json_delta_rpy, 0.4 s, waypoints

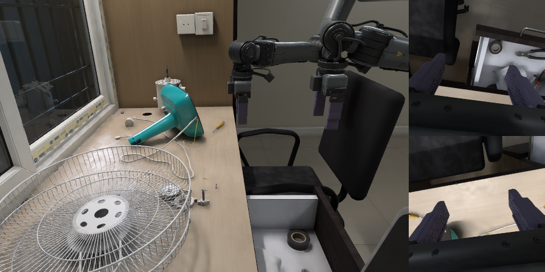R 463 19 135, 1 0 -100, 0 100 0, 94. L 253 199 188, 0 0 -100, 0 100 0, 94. Base. Camera 540 937 461, 5 -92 -40, -100 -4 -3

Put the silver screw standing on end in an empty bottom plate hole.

{"right": {"position": {"x": 14.0, "y": -16.2, "z": 8.4}, "rotation": {"roll": 8.4, "pitch": -10.4, "yaw": -8.4}, "grip": 0.57}, "left": {"position": {"x": 64.8, "y": 12.8, "z": -21.1}, "rotation": {"roll": 0.0, "pitch": -5.0, "yaw": 0.0}, "grip": 0.59}, "base": {"forward": 0.0, "left": -0.5, "turn_left": 0.0}}
